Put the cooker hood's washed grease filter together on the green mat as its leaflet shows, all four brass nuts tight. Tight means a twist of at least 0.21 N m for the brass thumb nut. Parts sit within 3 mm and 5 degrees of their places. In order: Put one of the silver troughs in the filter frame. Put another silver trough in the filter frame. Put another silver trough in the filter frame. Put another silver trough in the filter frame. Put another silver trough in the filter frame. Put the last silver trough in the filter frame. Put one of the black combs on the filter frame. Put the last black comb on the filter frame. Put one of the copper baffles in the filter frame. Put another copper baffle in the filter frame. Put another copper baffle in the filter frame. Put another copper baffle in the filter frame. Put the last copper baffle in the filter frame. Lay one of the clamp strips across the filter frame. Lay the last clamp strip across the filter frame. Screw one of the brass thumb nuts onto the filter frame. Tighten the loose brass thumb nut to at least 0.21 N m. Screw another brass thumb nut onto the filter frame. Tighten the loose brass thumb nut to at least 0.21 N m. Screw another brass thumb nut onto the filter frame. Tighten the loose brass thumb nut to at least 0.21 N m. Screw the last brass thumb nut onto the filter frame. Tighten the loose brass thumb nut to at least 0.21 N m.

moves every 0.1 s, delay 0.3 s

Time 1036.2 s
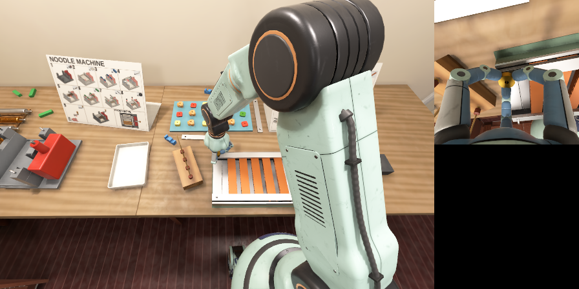C557 R499661347500600500576500435022t500482632i515510633m482510633e526528303 E500557

R500500501500445500500t500496500i505501500m498502500
R500500501500446500500i502500500
R500500500500445500500
R500500500500446500500
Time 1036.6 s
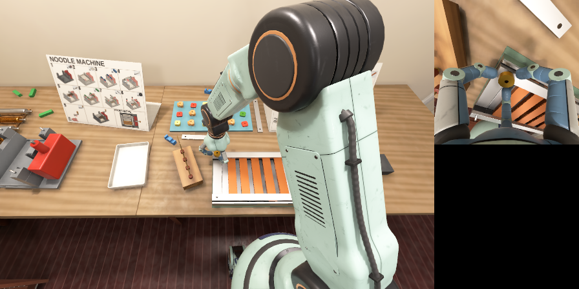C557 R499661346500600500600500504036t500474633i521513633m477513633e526528303 E500557

R500500500500445500500
R500500500500445500500
R500500500499446500500
R500500500499446500500
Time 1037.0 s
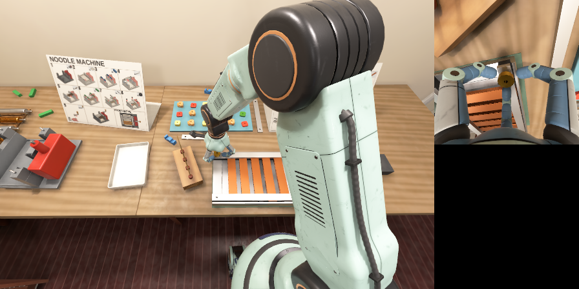C557 R499661347500600501557499582038t500473633i523513632m477514633e526528303 E500557

R500500500500446500500
R500500500500446500500
R500500500500445500500
R500500500500446500500
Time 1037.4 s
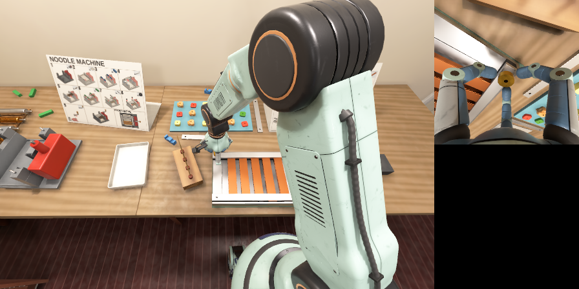C557 R499661346500600500480500598038t500473633i523513632m477514633e526528303 E500557

R500500500500446500500
R500500500500446500500
R500500500500446500500
R500500500500445500500
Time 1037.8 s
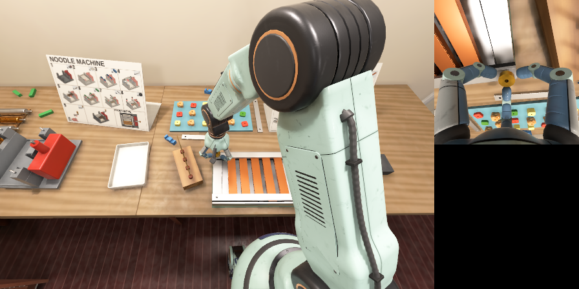C557 R499661346500600501414500552038t500473633i523513632m477514633e526528303 E500557

R500500500500445499500
R500500500500446499500
R499500500500446500500
R500500500500445500500
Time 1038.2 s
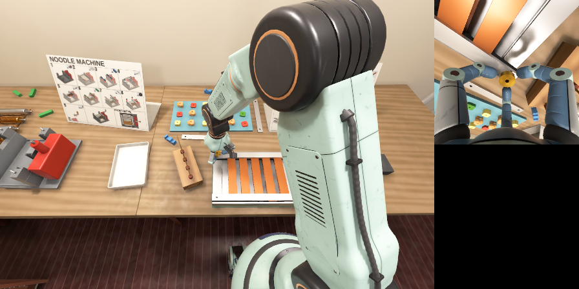C557 R499661346499600500401500483038t500473633i523513632m477514633e526528303 E500557

R500500500500446500500
R500500500500447500500
R500500500500445500500
R500500500500449500500
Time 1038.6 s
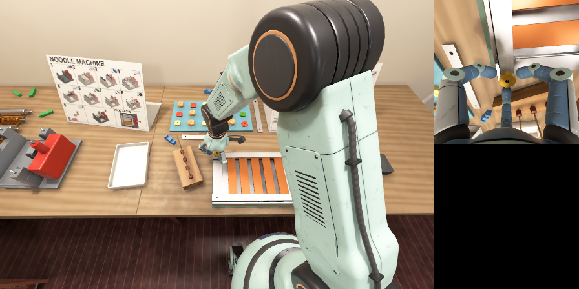C557 R499661346500600500454500411038t500473633i523513632m477514633e526528303 E500557

R500500500500468500500
R500500500500490500500
R500500500500498500500
hold
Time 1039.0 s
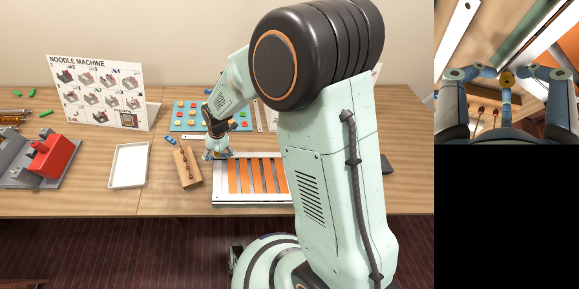C557 R499661346500600500527500404038t500473633i523513632m477514633e526528303 E500557

hold
Rt500506500i496497500m505497499
hold
Ri496497500m505497500
Rt500503500i496498500m504498500
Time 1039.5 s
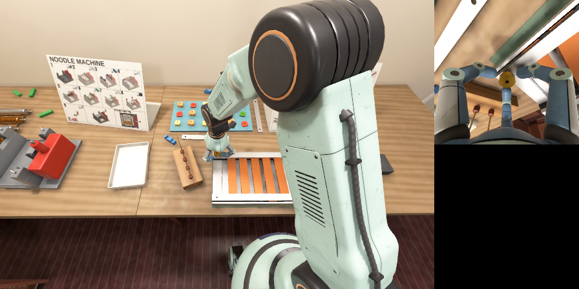C557 R499661346500600500531500405037t500474633i523513632m477514633e526528303 E500557

Ri496498500m503498500
Rt500498500i499500500m501499500
Rt500505496i491495494m510494494
Rt500512491i483490486m518490486
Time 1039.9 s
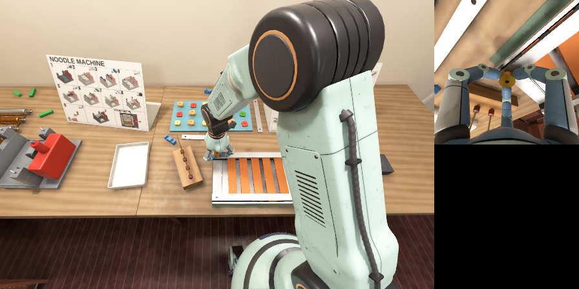C557 R499661346500600500531500405025t500480633i518510633m482510633e526528303 E500557

R500500501500504500500t500515490i480489483m521488482
R500499501500523500500t500512492i482490485m519490485
R500498500500544500500t500511493i482491486m518490486
R500498500500554500500i482491487
R500499500500556500500t500510494i483492488m517490488
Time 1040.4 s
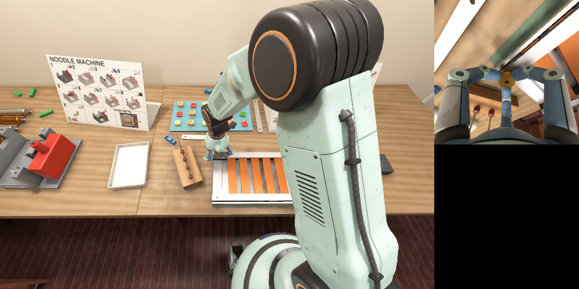C557 R499661346500600500529500404020t500482631i516508631m484509631e526528303 E500557

R500499500500555500500t500509494i484493489m516491488
R500498500500554500500m515491489
R500499500500554500500t500508495i485493490m514492490
R500499501500556500500i485494490
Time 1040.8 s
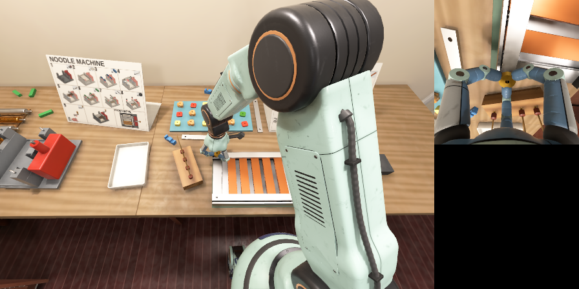C557 R499661346500600500467500406020t500482631i516508631m484509631e526528303 E500557

R500498501500555500500
R500499501500554500500t500508495m513493490
R499499501500555500500i485494491m513493491
R499498501500555500500
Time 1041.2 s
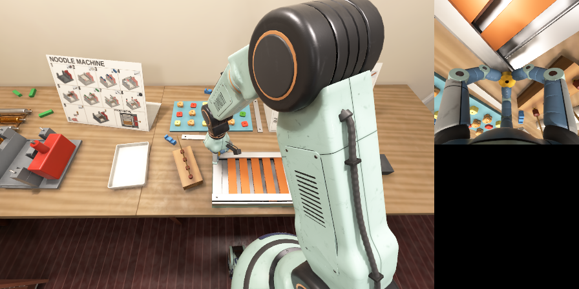C557 R499661346500600500404500471021t500481631i517508631m484509631e526528303 E500557

R500499501500556500500
R500499501500556500500
R499499501500554500500
R499499501501554500500
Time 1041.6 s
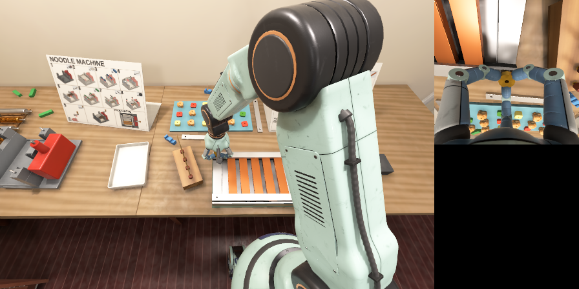C557 R499661346500600500413500549021t500481631i517508631m484508631e526528303 E500557

R500499501501555500500t500508495i487495491m513494491
R500499501500555500500m513494492
R500499501500556500500i487495492
R500498501500554500500
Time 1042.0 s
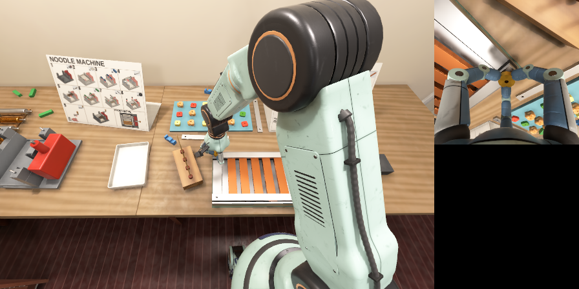C557 R499661346500600500479500598021t500481631i516508631m484508632e526528303 E500557

R500498501500554501500
R500499501501555500500
R500499501500556500500
R500499501500555500500t500507496i488496492m512495491
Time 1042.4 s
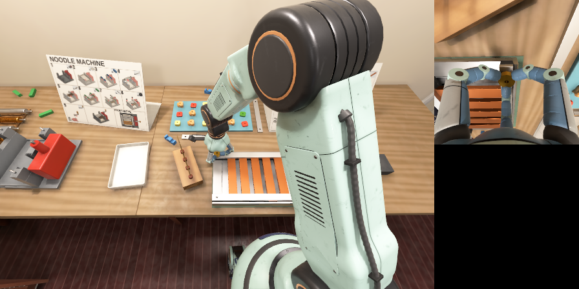C557 R499661346500600500557500582021t500481631i516508631m484508632e526528303 E500557

R500499501500555500500
R500499501500556500500
R500498501500555500500
R500498501501551500500i487495492m514493491
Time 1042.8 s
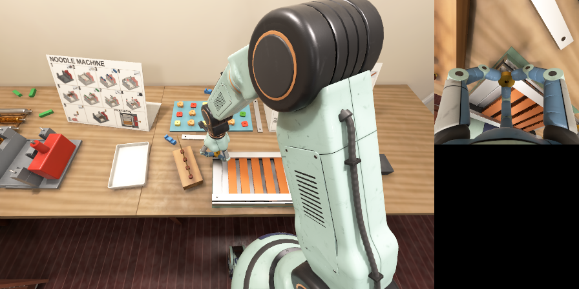C557 R499661346500600500599500514021t500481631i516508631m484509632e526528303 E500557

R500499500501533500500
R500498500500511500500t500508495i487495491m514493490
hold
Rt500506497i489496493m512494492
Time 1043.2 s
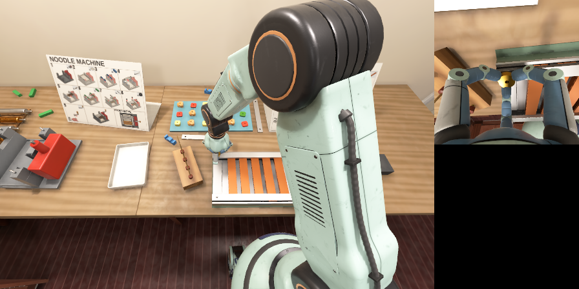C557 R499661346500600500578500437021t500481631i516509631m483509632e526528303 E500557

R500499500500499500500t500504498i491497495m509496495
R500499500500496500500t500501499i497499498m503498498
R500499501500489500500t500499500i501500500m499500500
R500499501500472500500t500497500i502501500m498502500
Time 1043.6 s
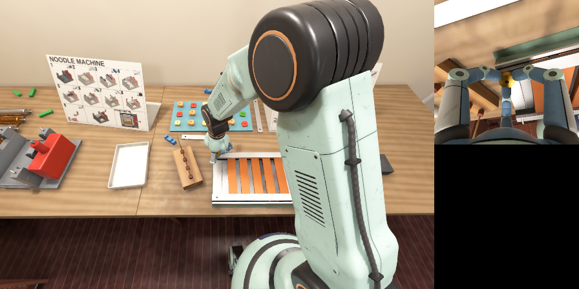C557 R499661346500600500571500430021t500481631i516509632m484509632e526528303 E500557

R500499500500456500500t500495500i504502500m497503500
R501500500500448500500t500494500i506503500m496504499
R501500500500446500500m496503499
R500500500500445500500t500498501m498502500
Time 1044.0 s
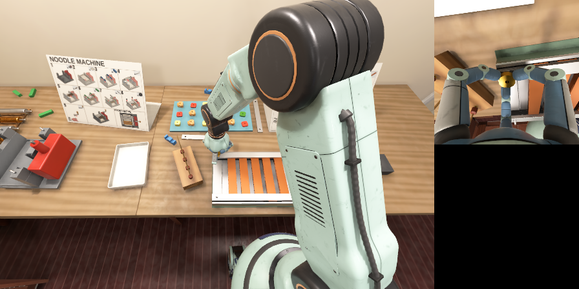C557 R499661347500600501585500447025t500480631i517510632m481509633e526528303 E500557

R500500500500446500500
R500500500500446500500m500500501
R500500500500445499500
R500500500500445499500
